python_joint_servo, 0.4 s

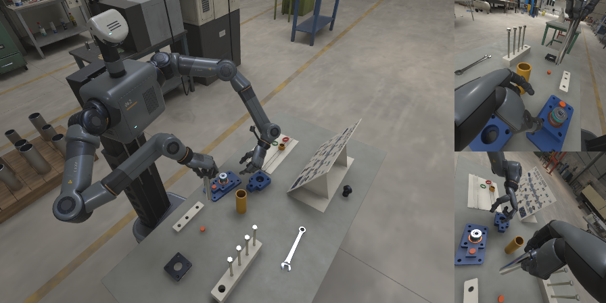R joints 27 61 -36 141 47 -74 36, 464 -104 1075, -1 -1 -100, 82 58 -1, 15, tips 18 32 123, 25 63 124, 6 64 124, -14 42 57. L joints 82 41 -138 63 19 61 104, 527 114 919, -64 -29 -71, -49 86 10, 32, tips 17 -13 124, 26 -79 125, 6 -44 75, -13 -40 66. Torso joints 757. Base. Camera 863 -628 1839, -35 62 -70, 90 44 -6
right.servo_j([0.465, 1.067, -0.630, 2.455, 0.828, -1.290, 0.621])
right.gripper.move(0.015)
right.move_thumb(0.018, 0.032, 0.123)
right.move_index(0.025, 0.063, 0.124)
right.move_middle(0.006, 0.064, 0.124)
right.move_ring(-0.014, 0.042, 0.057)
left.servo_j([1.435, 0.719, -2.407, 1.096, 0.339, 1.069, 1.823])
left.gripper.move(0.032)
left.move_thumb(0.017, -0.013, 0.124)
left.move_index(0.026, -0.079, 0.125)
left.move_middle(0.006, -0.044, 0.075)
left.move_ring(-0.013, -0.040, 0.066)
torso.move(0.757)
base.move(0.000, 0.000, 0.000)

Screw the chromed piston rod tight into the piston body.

right.servo_j([0.682, 0.783, -0.899, 2.406, 0.633, -1.472, 0.818])
right.gripper.move(0.000)
right.move_thumb(0.022, 0.061, 0.111)
right.move_index(0.024, 0.048, 0.119)
right.move_middle(0.006, 0.048, 0.117)
right.move_ring(-0.013, 0.042, 0.057)
left.servo_j([1.438, 0.723, -2.407, 1.104, 0.338, 1.062, 1.821])
